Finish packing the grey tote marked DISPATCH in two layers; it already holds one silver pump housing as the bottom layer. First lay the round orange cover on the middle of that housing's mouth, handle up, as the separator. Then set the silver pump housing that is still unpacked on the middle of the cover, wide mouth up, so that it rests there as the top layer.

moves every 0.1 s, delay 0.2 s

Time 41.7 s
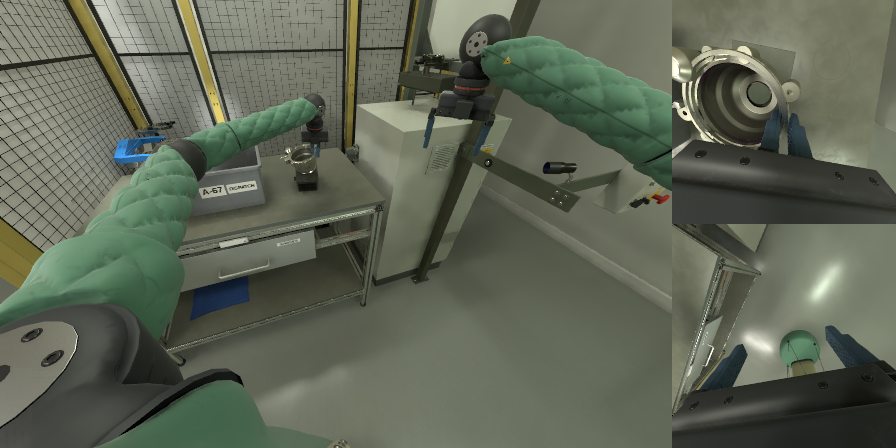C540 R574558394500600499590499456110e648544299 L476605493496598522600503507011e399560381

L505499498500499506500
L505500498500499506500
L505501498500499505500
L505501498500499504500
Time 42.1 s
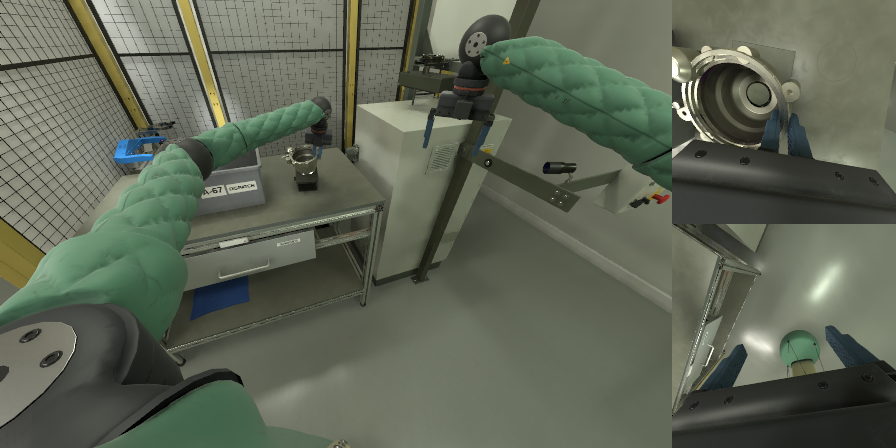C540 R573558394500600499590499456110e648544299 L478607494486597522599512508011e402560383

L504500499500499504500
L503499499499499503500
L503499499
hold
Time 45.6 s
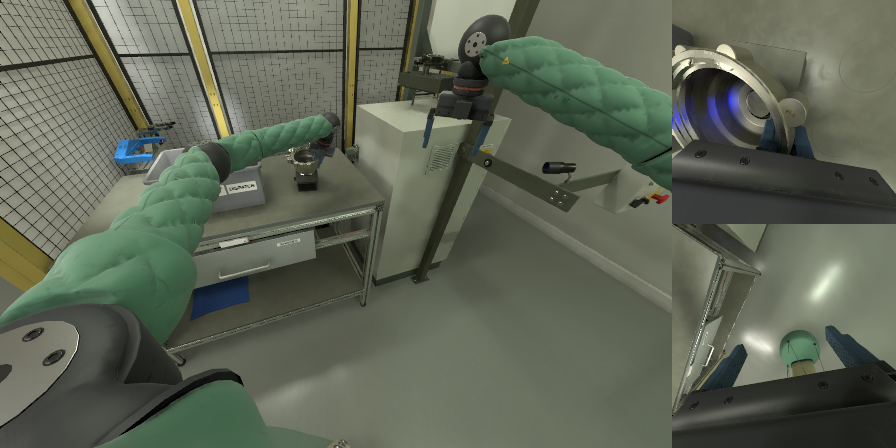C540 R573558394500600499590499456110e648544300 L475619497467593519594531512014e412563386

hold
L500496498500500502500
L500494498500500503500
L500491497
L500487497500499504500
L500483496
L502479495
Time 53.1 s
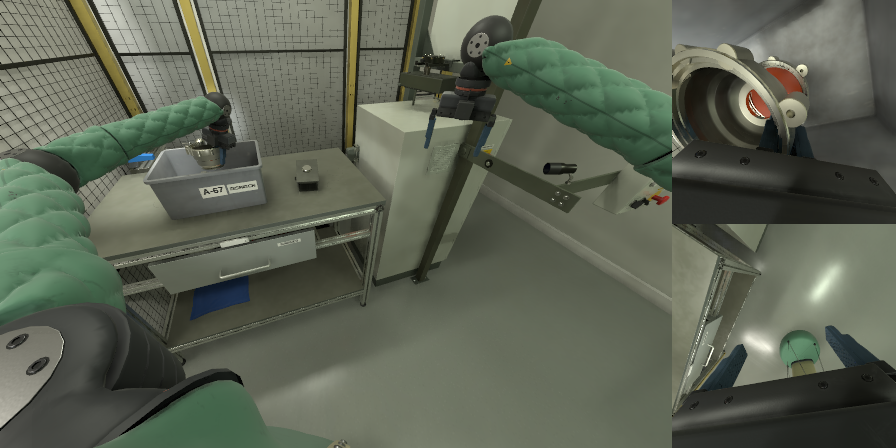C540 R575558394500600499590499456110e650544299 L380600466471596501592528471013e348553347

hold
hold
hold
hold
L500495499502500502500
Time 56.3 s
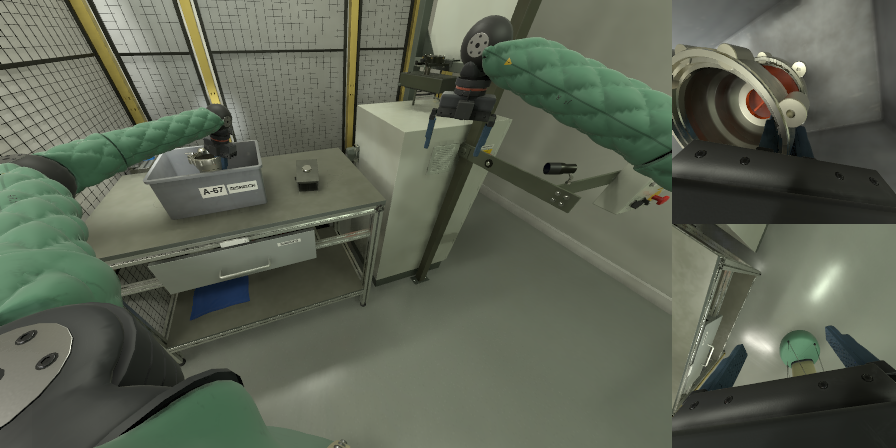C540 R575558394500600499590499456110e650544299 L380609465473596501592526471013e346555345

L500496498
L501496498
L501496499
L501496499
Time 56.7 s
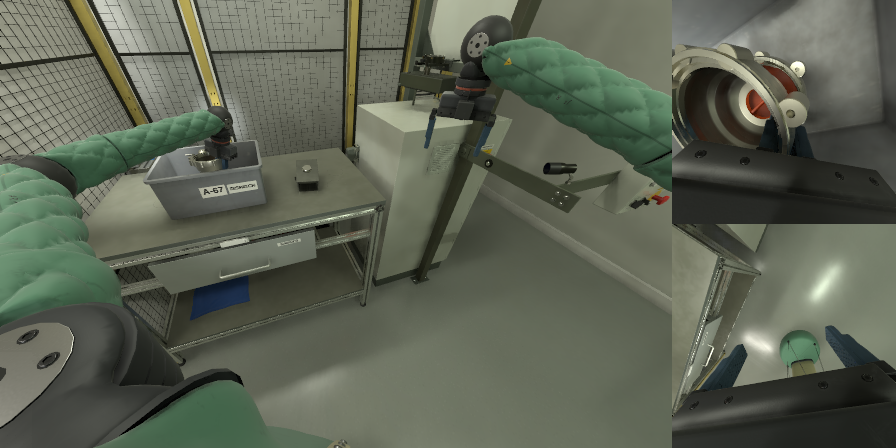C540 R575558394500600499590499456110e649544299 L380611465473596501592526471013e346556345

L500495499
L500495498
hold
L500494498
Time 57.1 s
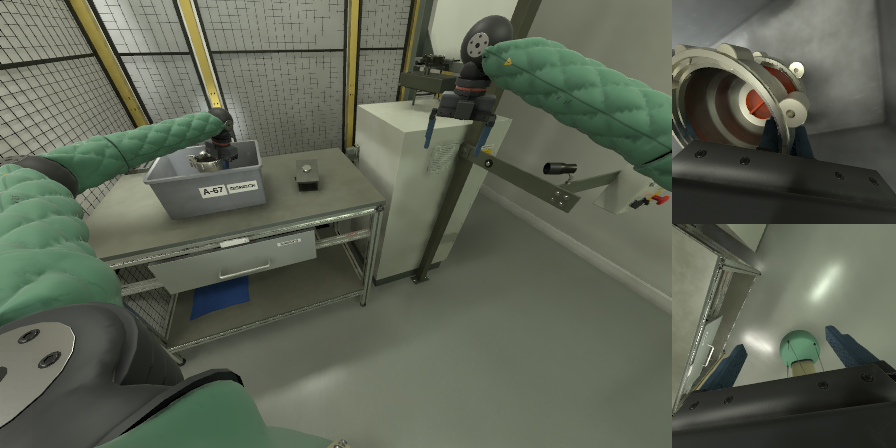C540 R575558394500600499590499456110e649544299 L380612465473596501592526471013e346556345

L500494498
hold
L500494498
L500495499
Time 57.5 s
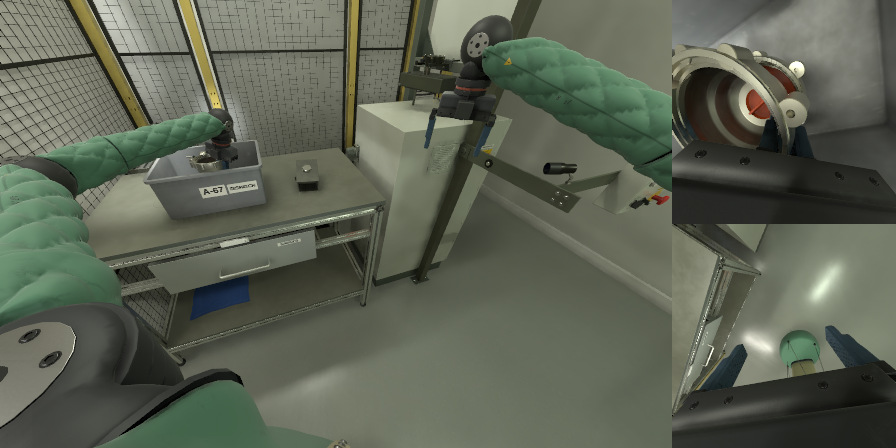C540 R575558394500600499590499456110e650544299 L380613465473596501592526471013e346556345

hold
L501496499
hold
L501497499
L500498499
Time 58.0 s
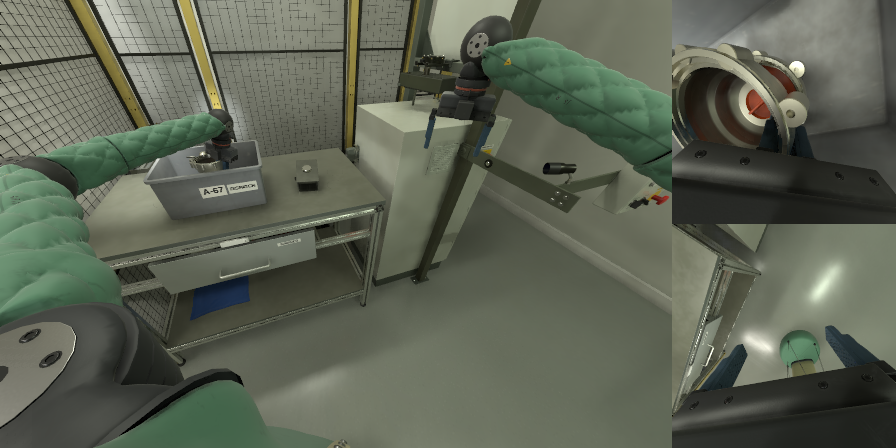C540 R574558394500600499590499456110e649544299 L380613465473596501592526471013e346556346

L501493498
hold
hold
hold
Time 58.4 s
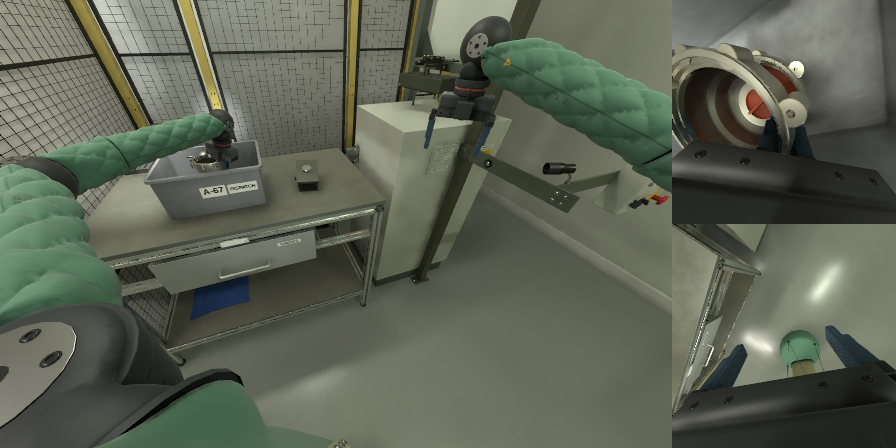C540 R574559395500600499590499456110e649544300 L380613465473596501592526471013e346556346

hold
hold
L500494499
L500495499501500502500
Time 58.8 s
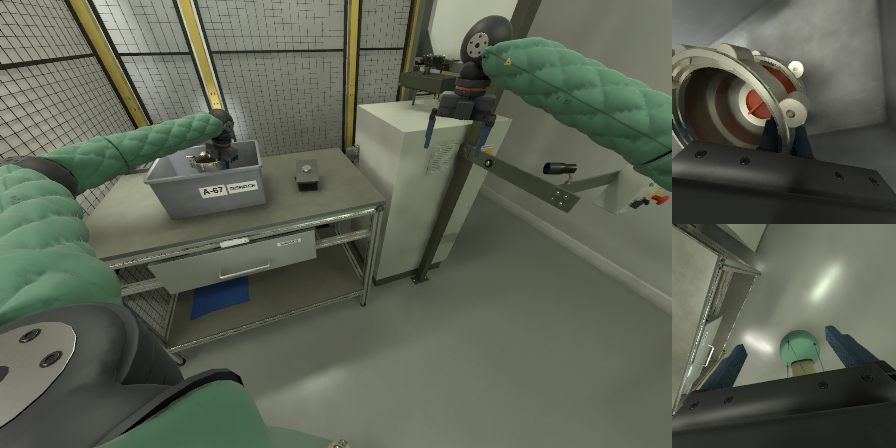C540 R574558394500600499590499456110e649544299 L380613465473596501592526471013e346556345

hold
L500496499
L500496499502500502500
L500497499
L501497499501500502500
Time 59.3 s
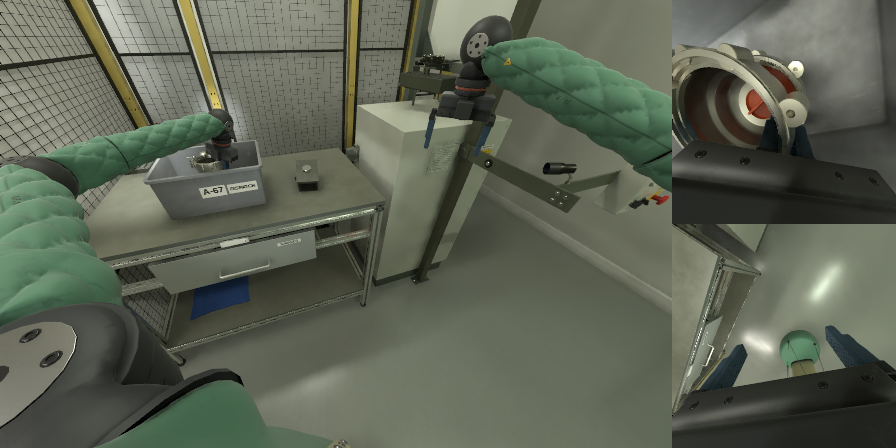C540 R574558394500600499590499456110e649544299 L380613465474596500592525471013e346556346

hold
hold
L501497498502500501500
hold
L500498498501500501500
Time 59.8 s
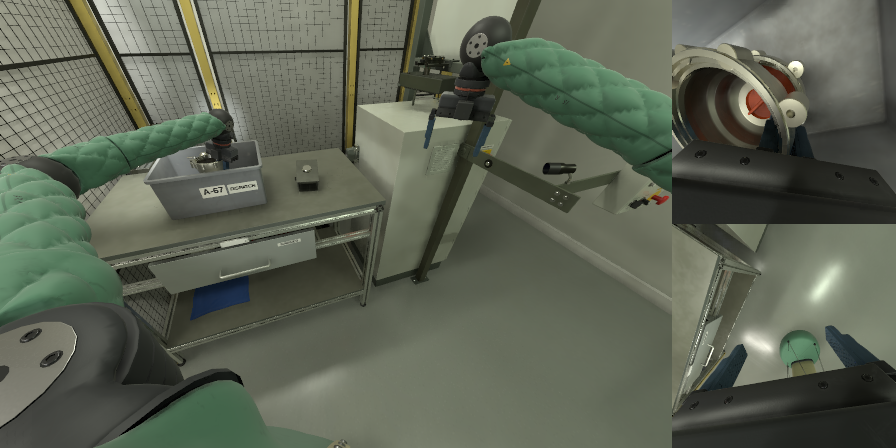C540 R574558395500600499590499456110e649544300 L380613465474597499592525471013e347556347

hold
L500498499500500500500
hold
hold
L501494498501500503500
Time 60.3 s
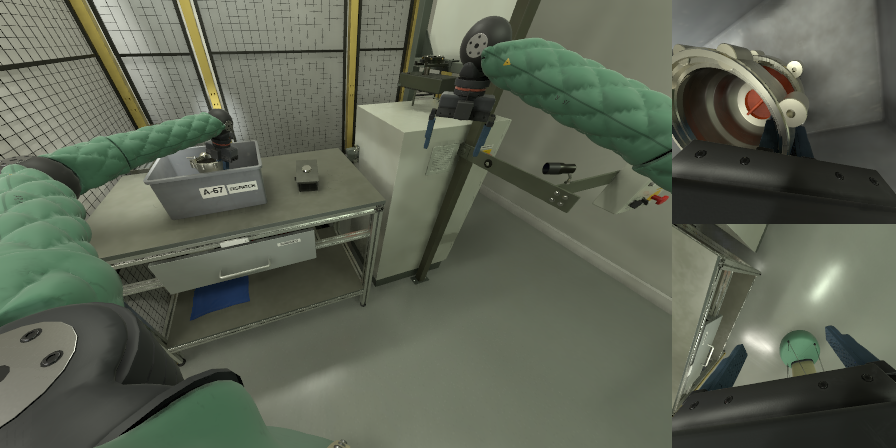C540 R574558395500600499590499456110e649544300 L380613465476597499593523470013e347557347

hold
hold
hold
L502492497501500503500
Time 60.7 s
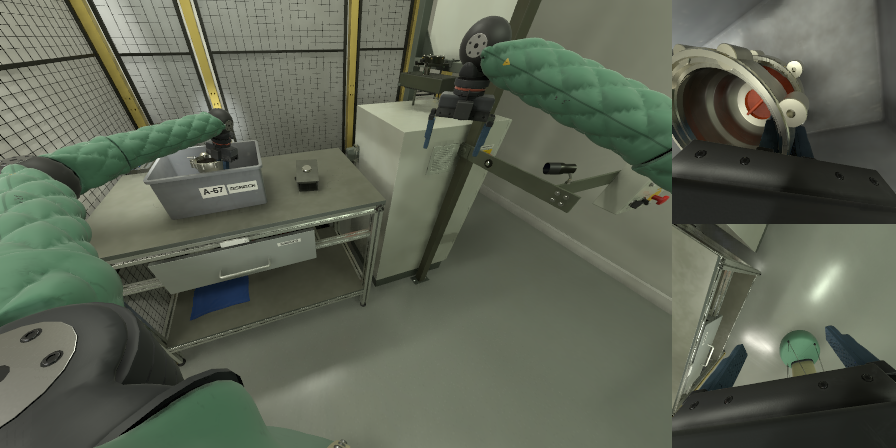C540 R574558395500600499590499456110e649544300 L380613465475597498593523470013e347557347

hold
L501493498
hold
L501493498501500503500
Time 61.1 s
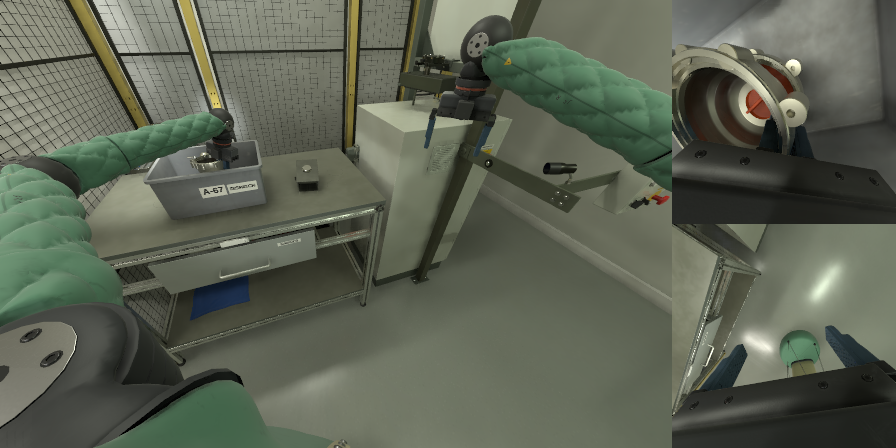C540 R575558394500600499590499456110e649544299 L381613465474597498592524470013e347556346

hold
hold
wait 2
L500497498500500500515
L500497498500500500503
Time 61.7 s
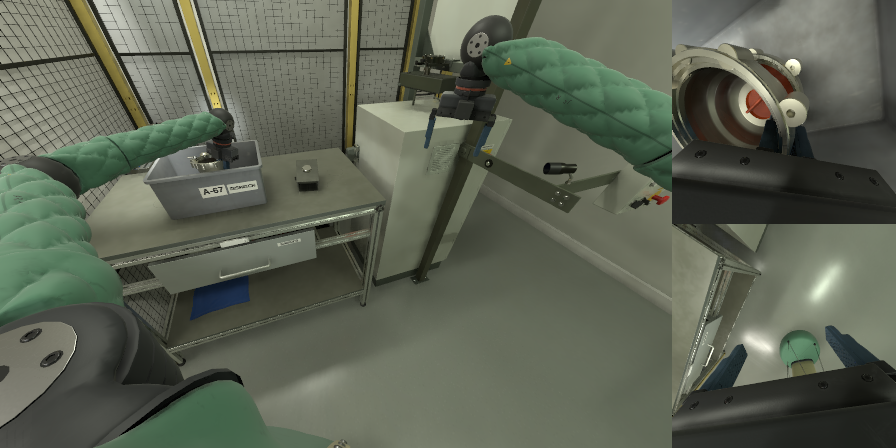C540 R574558394500600499590499456110e649544299 L381613464474597498592524470013e347556346

L500497499501500501521
L500499499
hold
hold
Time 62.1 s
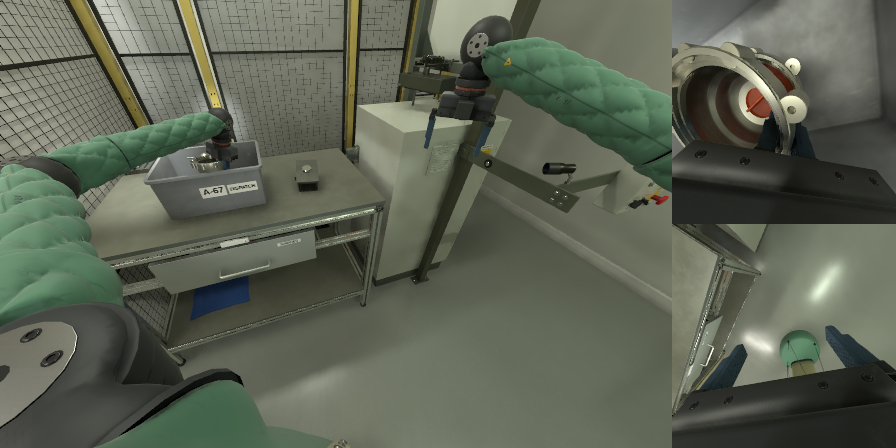C540 R574558394500600500590500456110e649544300 L381612465475597498593523470016e347557347

hold
hold
hold
hold
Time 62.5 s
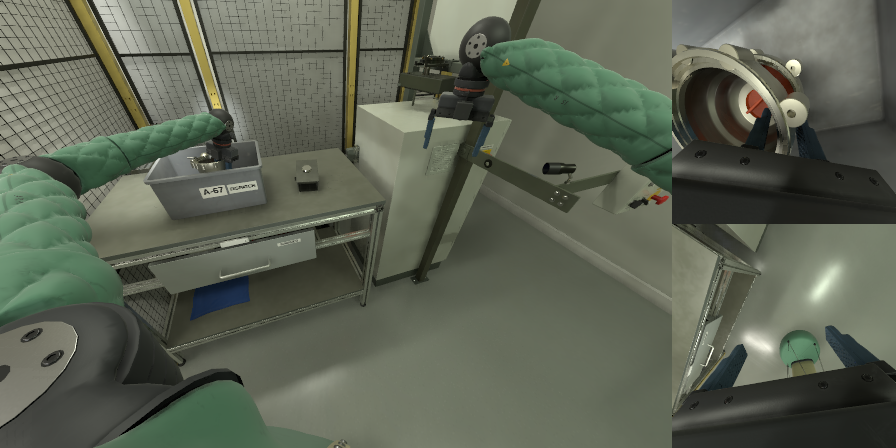C540 R574559395500600499590499456110e649544300 L380613465475597498592524470034e347557347

hold
hold
hold
hold
L499497499500500499500
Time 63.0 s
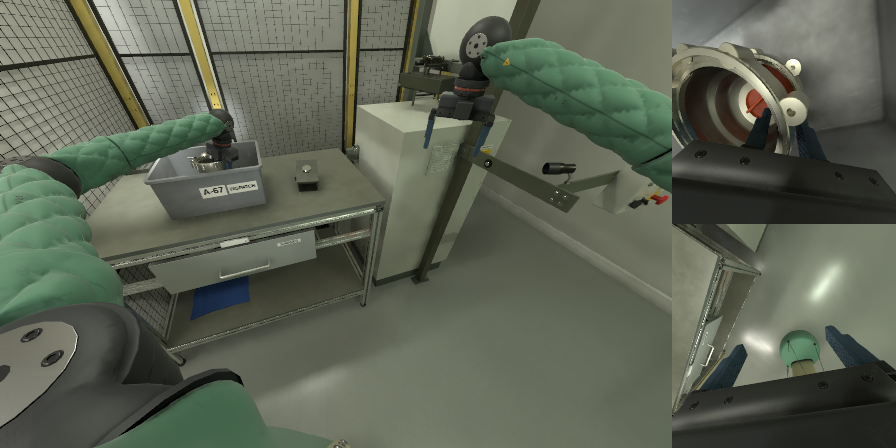C540 R574558395500600499590499456110e649544300 L380613465475597499592524470034e347557347

L499495500500499497500
L500488501
L503480501
L506472500
L508467499
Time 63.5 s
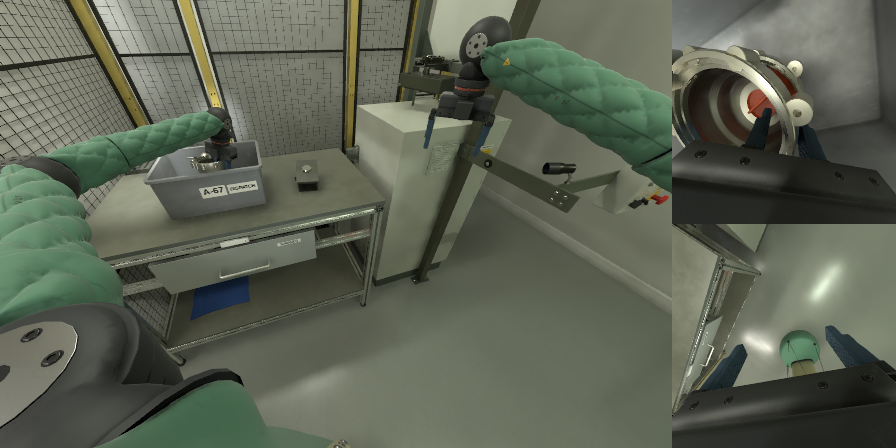C540 R574558395500600499590499456110e649544300 L380611466477597498593521471034e347556347

L510461499
L510459498
L510455497
L510455496500500500507e513489512
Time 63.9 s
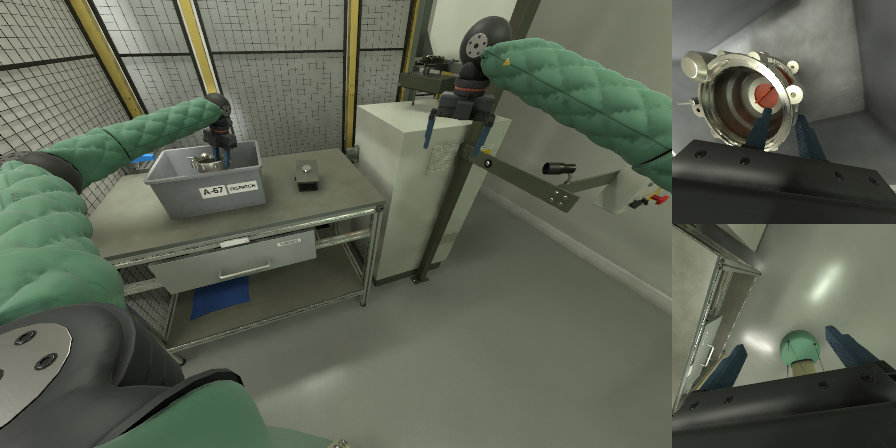C540 R574558395500600499590499456110e649544300 L383599466477597498593521471034e348555348

L512454494
L514455490500500500523
L515457483
L514461477500500500515
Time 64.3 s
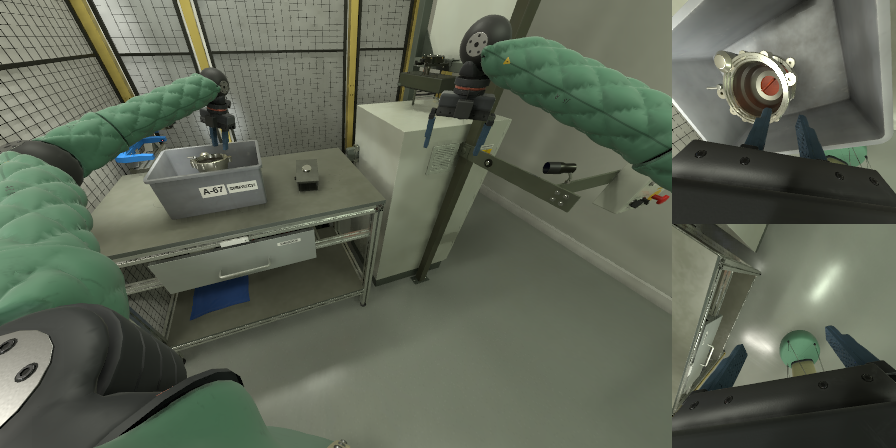C540 R574558395500600499590499456110e649544300 L387581465477597498593521471041e350550350

L513469471
L515475467500500500515e495492494
L515483466e495489494
L514488467499500500516e494487492
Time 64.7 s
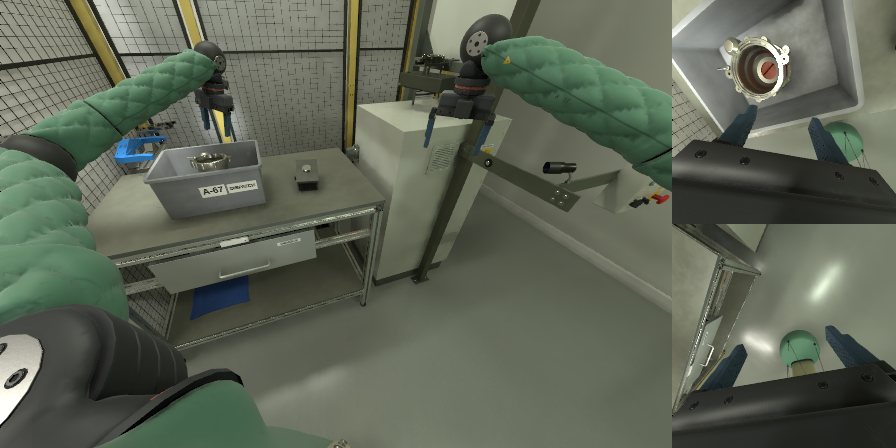C540 R574558395500600499590499456110e649544300 L393565457477597499593521471072e349547349

L512493472e496490494
L509493478500500500507e498492497
L507495485e500493499
L504497490
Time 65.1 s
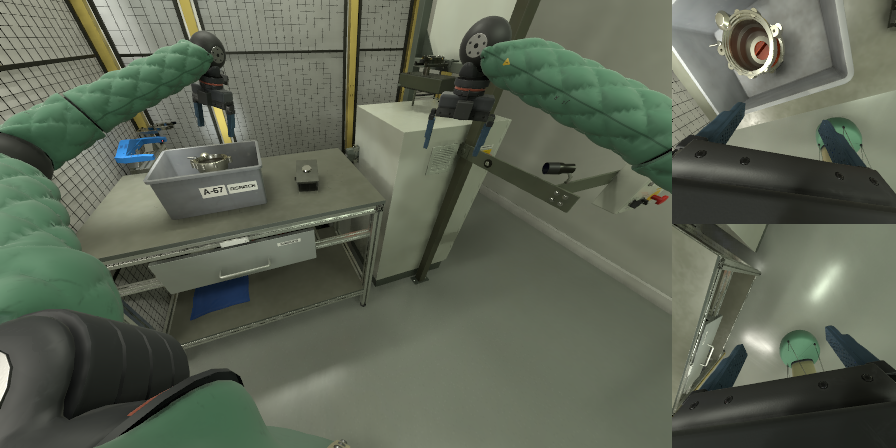C540 R574558395500600499590499456110e649544300 L398561445477597499593522471103e344543343

L502497494
hold
hold
hold
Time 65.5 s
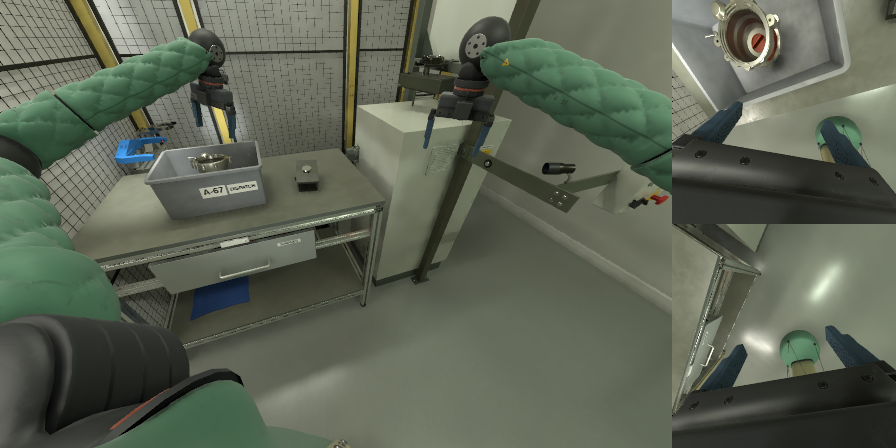C540 R574558395500600499590499456110e649544300 L400560440477597499593522471110e342542341

hold
hold
hold
L502498498
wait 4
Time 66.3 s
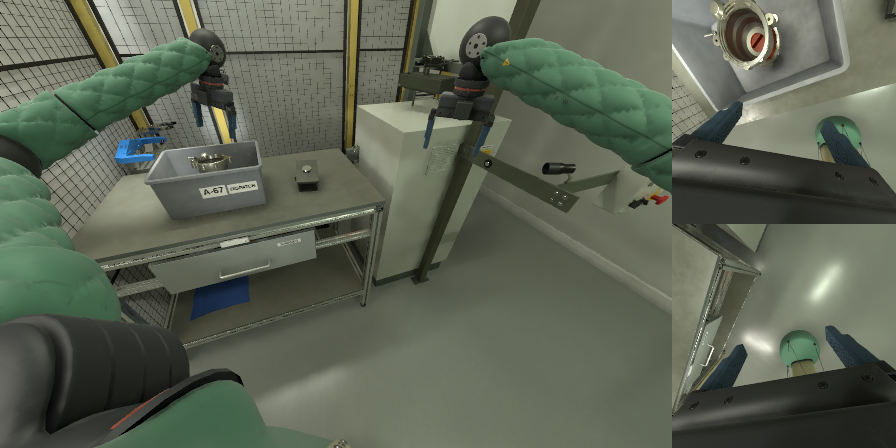C540 R574558395500600499590499456110e649544300 L400560440477597499593522471110e342542341

hold
hold
hold
hold
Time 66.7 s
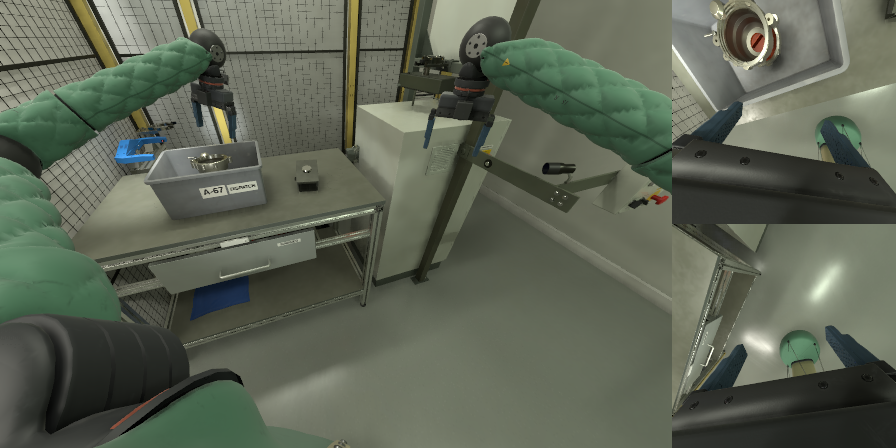C540 R574558395500600499590499456110e649544300 L400560440477597499593522471110e342542341

hold
hold
hold
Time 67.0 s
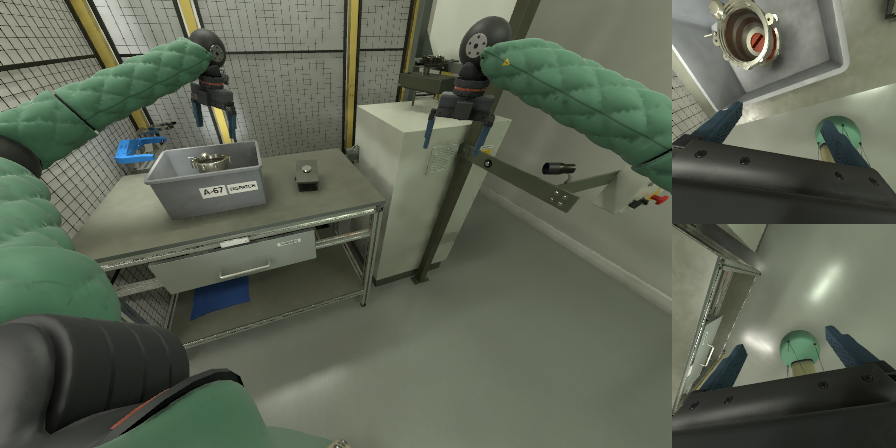C540 R574558395500600499590499456110e649544300 L400560440477597499593522471110e342542341

hold
hold
hold
hold
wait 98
done
